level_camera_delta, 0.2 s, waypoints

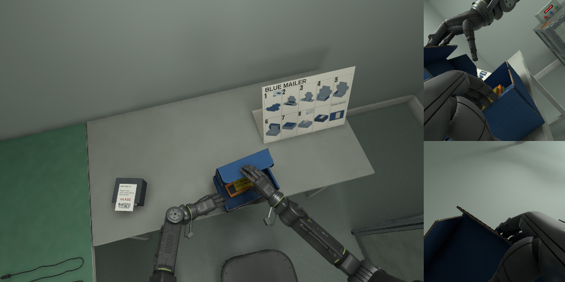R 105 957 255, -58 61 54, -37 -79 50, 81, tips 12 -10 103, 18 91 103, 3 93 104, -10 93 101, -23 85 87. L -12 1077 173, 44 87 21, -79 49 -36, 61, tips 12 -2 104, 18 -76 105, 3 -76 105, -11 -77 102, -23 -76 91. Base. Camera 1947, -3 92 40, 100 3 0

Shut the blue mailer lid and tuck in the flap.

R500527504486500489500t500500500i500498501m500497501r500498501l499503499 L500508499498500502485t500500500i500501500m502515500r500500500l500499500 B500500500
